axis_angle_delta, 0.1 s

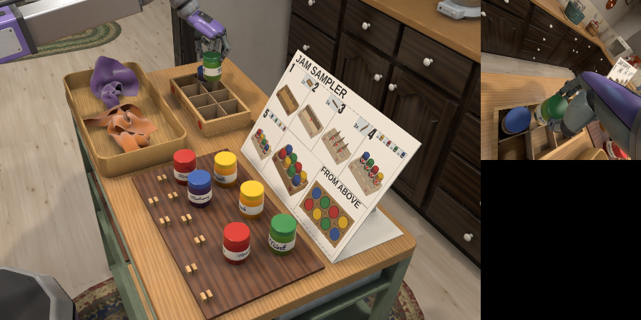R 832 -249 157, 0 0 -100, 50 -87 0, 44, tips 16 15 122, 25 74 123, 6 74 123, -8 28 64, -17 31 57. Base. Camera 14 -1176 769, 55 55 -63, 71 -70 2

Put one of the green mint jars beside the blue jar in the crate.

position: 0.3 -0.4 -3.0; gripper: 2.9; thumb: 0.0 2.2 -0.5; index: -0.2 -1.1 -0.2; middle: 0.0 -1.2 -0.3; ring: 0.0 0.0 -0.2; little: 0.0 0.0 0.1
base: 0.0 0.0 0.0
